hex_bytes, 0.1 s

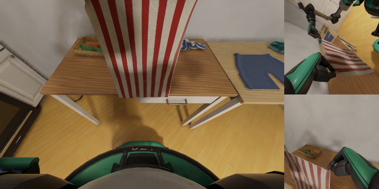R 145 48 330, -57 81 15, 0 -18 98, 0, tips 7 46 122, 18 41 122, 6 45 63, -10 43 56, -22 42 51. L -137 60 331, -1 95 32, -100 -2 4, 0, tips 14 -38 126, 17 -51 126, 7 -45 63, -10 -43 56, -22 -41 51. Base. Head 0 52. Camera 1305, 0 85 53, 100 0 0

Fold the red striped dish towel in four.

7F48508128077FE806FFF8008008008008008008008008008008008008008008007B27FE825800800800FF1800800800800800800800800800800800800800800800800800800800800
